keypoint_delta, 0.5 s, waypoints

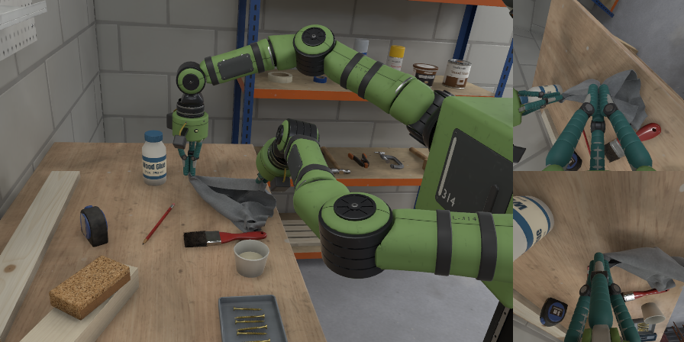R -130 470 973, 0 100 0, 90 0 44, 4. L 46 441 899, -22 70 68, 90 41 -14, 4. Camera 538, 3 43 90, 100 -7 0

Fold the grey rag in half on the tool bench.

R513486507493500495504501493 L506490498499500499507503499
